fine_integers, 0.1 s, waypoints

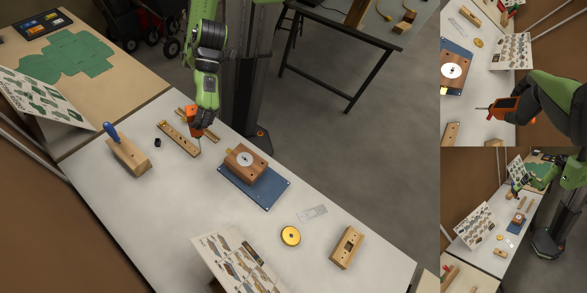R 473 -271 300, 1 -41 -91, 99 14 -5, 36, tips 15 19 124, 20 70 125, 4 70 125, -13 69 122. Base. Camera 901 -269 806, -54 8 -84, 13 99 1
47273,-27132,29959,18391,21435,-4513,3581,1499,1931,12450,1991,7030,12540,395,6994,12522,-1262,6897,12182,0,0,0

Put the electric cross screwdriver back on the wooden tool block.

46644,-32898,29853,20848,19279,-5245,2060,1501,5630,11160,2052,4885,11872,450,5964,12136,-1226,6363,12049,5,0,-2
